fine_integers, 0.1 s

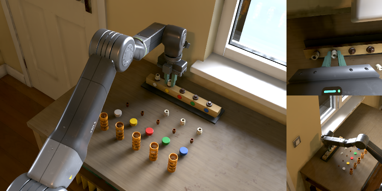R 781 65 60, 0 0 -100, 1 -100 0, 20. Base. Camera -86 -402 940, 59 40 -70, 59 -81 3
78091,6462,6023,31375,145,-26,1981,0,0,0

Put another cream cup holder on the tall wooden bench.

78041,6406,6718,31360,143,-10,1515,-1,0,1
